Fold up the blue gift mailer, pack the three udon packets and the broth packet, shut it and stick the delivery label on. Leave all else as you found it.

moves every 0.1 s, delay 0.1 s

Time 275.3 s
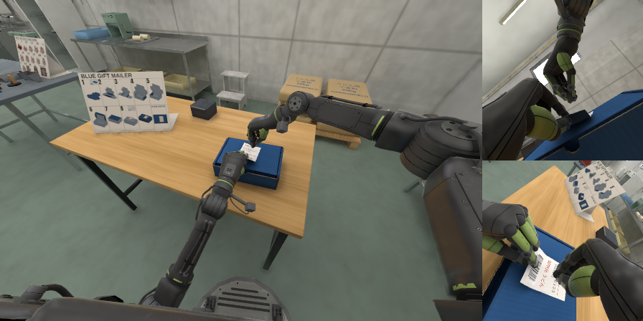C545 R513598369492600504410491543000t514549622i522552625m504550624r487551622l472553609e588544302 L505605360533547582483588456000t516460624i517449625m506455563r490457555l478458551e449629248 E506546

hold
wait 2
R500491499 L502491501
R500484499 L504482503
R499478498 L507474506
R499477498 L509471508
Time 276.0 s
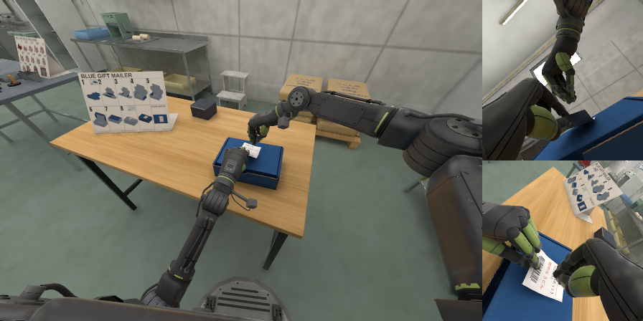C545 R513594369492600504410491543000t514549622i522552625m504550624r487551622l472553609e588542302 L506601361533547582483588456000t516460624i517449625m506455563r490457555l478458551e449629250 E506546

R500478499e499486498 L511473506
R500482499e498489499 L513478503e507495518
R499491499 L513489499e504496511
R499501499 L510502497e501499502
R500510499 L504513494e497502493
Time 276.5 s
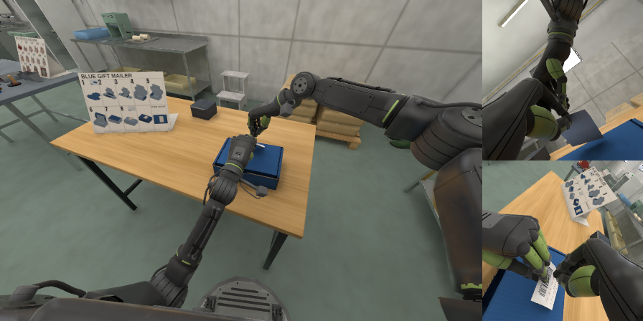C545 R513586369492600504410491543000t514549622i522552625m504550624r487551622l472553609e588537301 L512591363533547582483588456000t516460624i517449625m506455563r490457555l478458551e453627260 E506546

R500514499 L498519492e495504486
R499517499 L494521491e495504481
R499518499 L491522491
R500517499 L492520493
R500514499 L494516495
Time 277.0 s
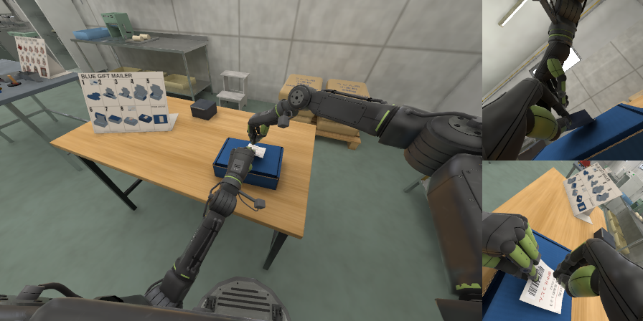C545 R513595369492600504410491543000t514549622i522552625m504550624r487551622l472553609e588541302 L511602360533547582483588456000t516460624i517449625m506455563r490457555l478458551e451628252 E506546

R500507500 L497509497
R499502500
R499499499
hold
hold
hold
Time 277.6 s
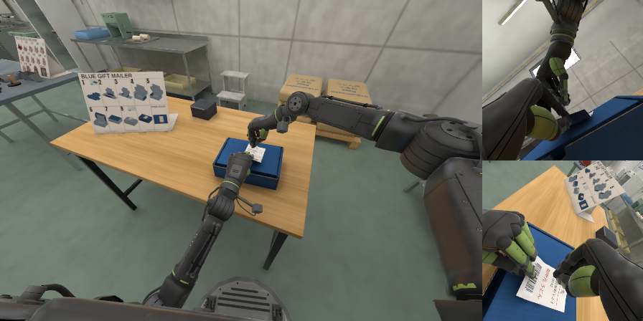C545 R513598369492600504410491543000t514549622i522552625m504550624r487551622l472553609e588544302 L510606359533547582483588456000t516460624i517449625m506455563r490457555l478458551e451629248 E506546

hold
L499498499
hold
hold
hold
R500509499
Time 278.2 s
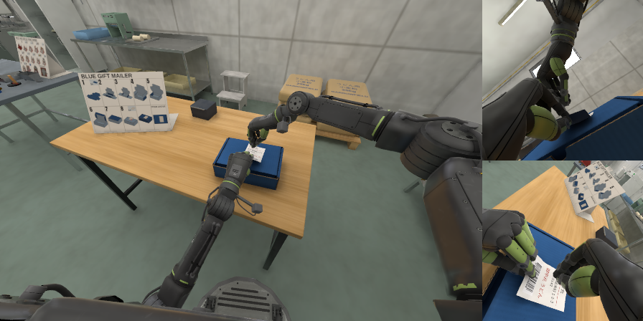C545 R513598369492600504410491543000t514549622i522552625m504550624r487551622l472553609e588544302 L509605359533547582483588456000t516460624i517449625m506455563r490457555l478458551e450629249 E506546

R500519499
R500522499
R499518499
R499513499e498503500
R499509499e498502501
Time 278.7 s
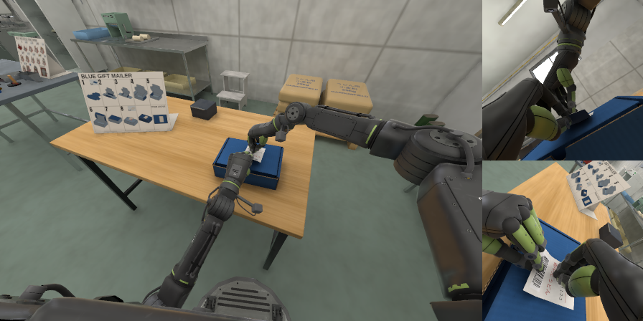C545 R513607369492600504410491543000t514549622i522552625m504550624r487551622l472553609e588549302 L509605359533547582483588456000t516460624i517449625m506455563r490457555l478458551e450629249 E506546

L500496499
L500494499t501489497
R500501499
hold
L499497498
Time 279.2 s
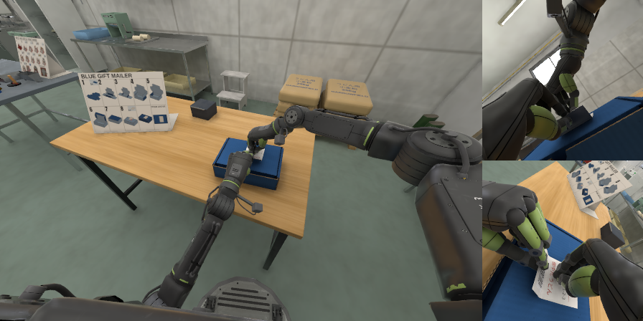C545 R513609369491600504410491543000t514549622i522551625m504550624r487551622l472553609e588549303 L509605359533547582483588456000t516460624i517449625m506455563r490457555l478458551e450629249 E506546

hold
Lt501492497i501507498
Lt500497499i500502499
Lt500501500i500499500
Lt500503500i500497500
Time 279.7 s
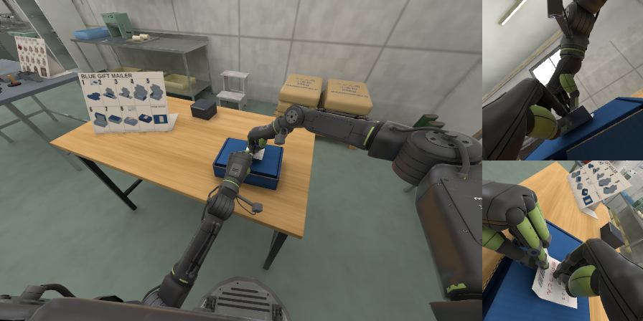C545 R513608369491600504410491543000t514549622i522551625m504550624r487551622l472553609e588549303 L509605359533547582483588456000t516461624i517449625m506455563r490457555l478458551e450629249 E506546

Lt500504500i499495500
Lt500512499i499486500m500499503r500502504l500501504
Lt499512499m500501504l500501503
Lt499510498i499490500m500501508r500502507l501502506
Lt498506498m500500505r500500504l500500503
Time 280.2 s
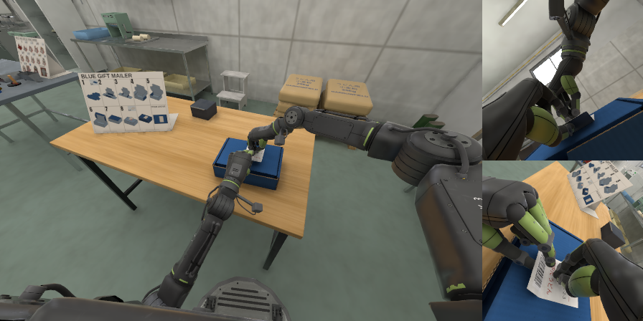C545 R513609369492600504410491543000t514549622i522551625m504550624r487551622l472553609e588549303 L509604359533547582483588457013t516474625i516437625m506455565r490459559l478459553e450629249 E506546

Lt498502499m500499504r500500502l500500503
Lm500500502r500500502l500500502
Lt499499500m500500502
Lt499498500m500500502r500500502
Lt499497501m500500502r500500502l501500501
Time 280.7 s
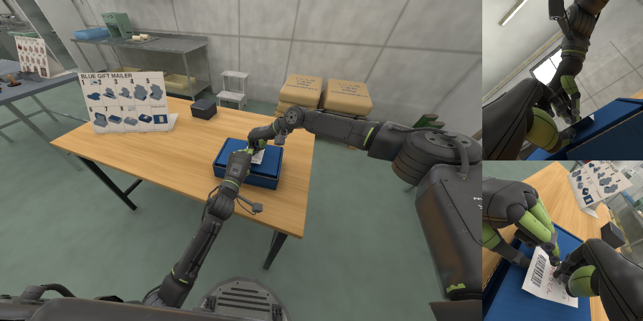C545 R513609369492600504410491543000t514549622i522551625m504550624r487551622l472553609e588549303 L509604359533547582483588457019t515478623i515433625m506456572r490459564l478460558e450629249 E506546

Lt498497501
Lt498497501
Lm500500501r500501501l500501501
L499499498t499499500i500501500
L497497492i500499500
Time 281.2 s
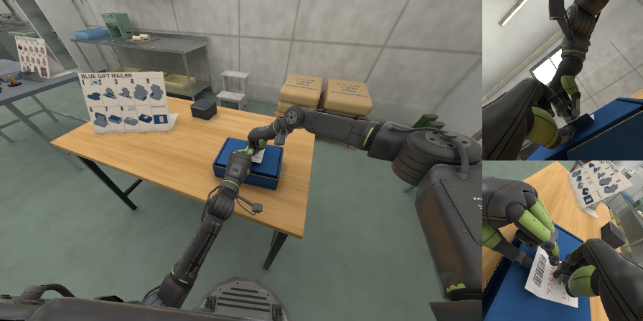C545 R513609369492600504410491543000t514549622i522551625m504550624r487551622l472553609e588549303 L509604359533547582483588456015t515474624i515433625m507456574r490459566l479461559e450629249 E506546

L493494484t500501500i500498500
L491492476
L489491474500501500500t500498500i499500500
L483489483498506501500t501490498i501507499m500500499r500500499l500499499
L477490498495511503500t502482495i502516496m500500497r500500497l501500498
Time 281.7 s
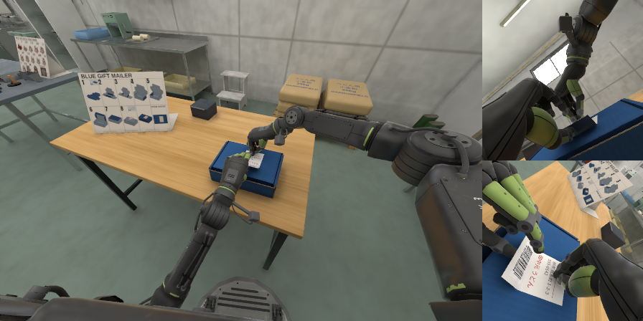C545 R513609369492600504410491543000t514549622i522551625m504550624r487551622l472553609e588549303 L506602350533547582482588457018t515476625i515431625m507456574r490460566l479461560e445629243 E506546

L475492514492517505500t503471490i504526490l501500497
L476495525491521507500t500505501i499496501m500501500r500500499l501500500
L478498528491520507500t499508504i499492504m500500503r500500502l500500502
Ri497477488 L482500525492516506500t499507504
L487501522493515505500t499500501i499500501e460437541
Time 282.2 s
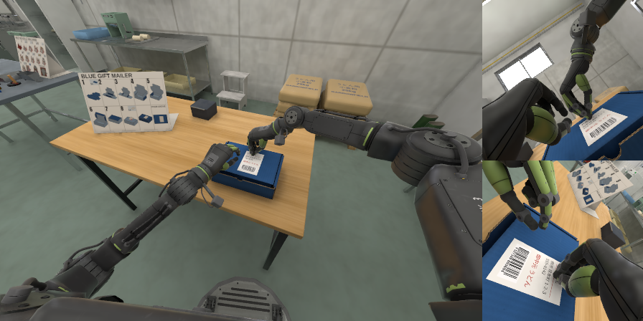C545 R513609369492600503410491543000t514549622i522551625m504550624r487551622l472553609e588549303 L495599357550561562461580454002t516465623i516440624m507457573r490460565l479461559e404610271 E506546

Ri497477488 L490501519494514505500t500495500i500503500e472438536
L492502516496510504500t500495500i500504500
L496504512497508503500
L499506510498508503500t500496500i501504500
L497505511498507503500t500496500i501504500
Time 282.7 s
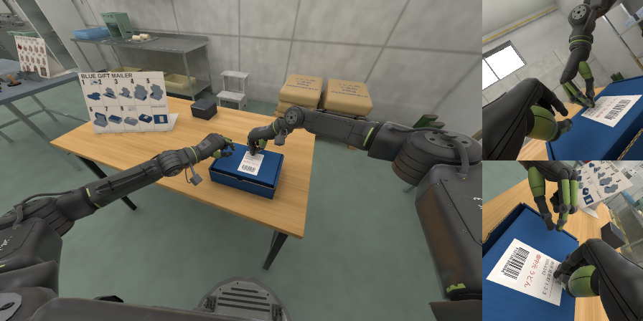C545 R513609369492600504410491543000t514549622i521551625m504550625r487551622l472553609e588549303 L490602366556570544445571457000t515462624i516442625m507456575r490460566l479461560e391580289 E506546

L496505510497506503500t499496500i500504500
L495507509498505504500t500497500i500504500
L496515506499503503500i500504500
L499517503t502485494i503514494m500500498r500499499l500500498
L501511500t504469485i506529484m500500497r500500497
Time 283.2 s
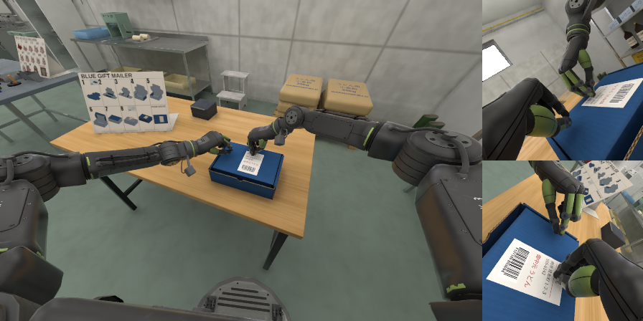C545 R513609369492600504410491543000t514549622i521552625m504550625r487551622l472553609e588549302 L487607371557574536438567460000t515459625i516446626m507456575r490460566l479461560e393560299 E506546

Lt506458474i509540472m500500497l501500497
Li508541472m500500497r500500497l501499497
Li509541472m500500497r500500497
L501500499t509463476m500500497r500500497l501500498
L501502499m500500497r500500497l500500498
